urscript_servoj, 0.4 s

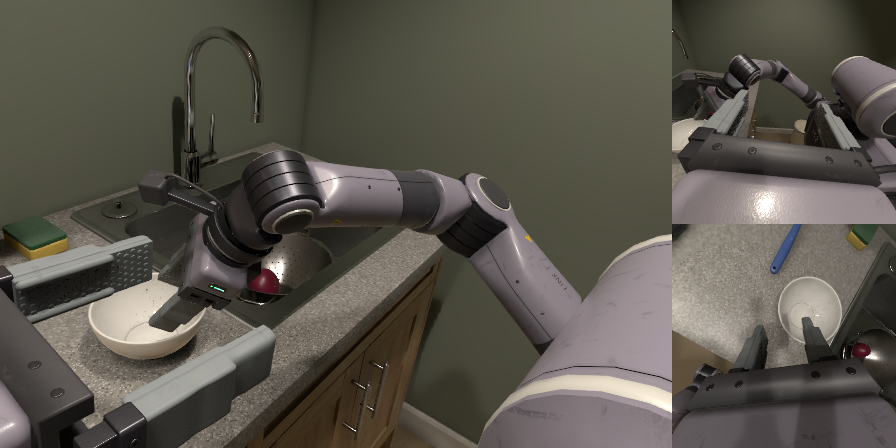R joints 118 15 -87 83 -94 82 23, 533 -19 1062, 58 16 -80, 63 -71 31, 50. L joints 80 33 -13 102 -54 78 -9, 330 130 1249, -9 -99 -7, -100 9 -2, 94. Torso joints 234. Camera 160 272 1428, 44 -76 -48, -82 -56 13
servoj([2.0626, 0.2667, -1.5104, 1.4459, -1.6420, 1.4321, 0.4064]) # right
rq_move(120) # right
servoj([1.3963, 0.5836, -0.2200, 1.7828, -0.9356, 1.3527, -0.1622]) # left
rq_move(0) # left
set_torso([0.234])

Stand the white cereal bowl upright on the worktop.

servoj([2.0918, 0.2664, -1.4895, 1.4322, -1.6154, 1.4655, 0.3926]) # right
